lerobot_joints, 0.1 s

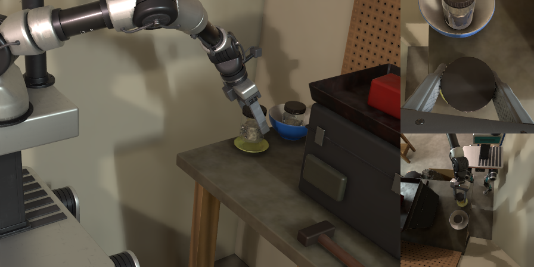R joints -50 66 48 86 -88 34 58, 133 692 85, 8 49 -87, 99 -16 0, 69. Torso joints 329. Camera 1368 -446 931, -70 53 -47, 57 82 7
{"j1.pos": -50.4, "j2.pos": 66.3, "j3.pos": 48.4, "j4.pos": 85.7, "j5.pos": -87.7, "j6.pos": 33.9, "j7.pos": 58.2, "grip.pos": 54, "t1.pos": 329.0}

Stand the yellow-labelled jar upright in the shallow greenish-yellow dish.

{"j1.pos": -50.7, "j2.pos": 66.6, "j3.pos": 48.4, "j4.pos": 85.0, "j5.pos": -87.6, "j6.pos": 33.9, "j7.pos": 58.0, "grip.pos": 46, "t1.pos": 329.1}
